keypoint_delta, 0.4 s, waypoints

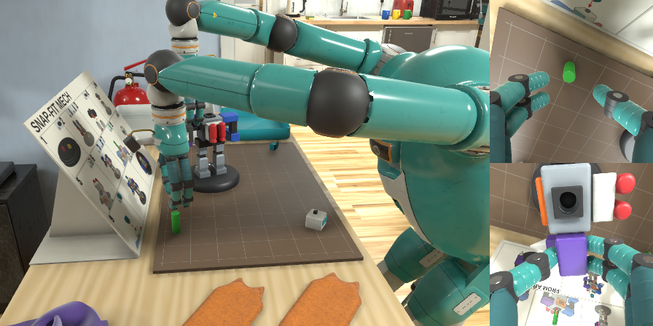R -126 295 915, 1 100 -2, 45 -2 -89, 21, tips 0 -19 145, 12 20 146, -12 20 146. L -132 379 704, 0 100 0, -46 0 89, 44, tips 0 31 145, 12 -30 147, -12 -30 147. Base. Camera 1302, 0 41 91, 100 -1 0

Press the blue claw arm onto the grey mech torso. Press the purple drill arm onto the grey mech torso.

R500505501507499486494500513t500527487i500475489m500475489 L500500500498500504502500496t500500500i500500500m500501500
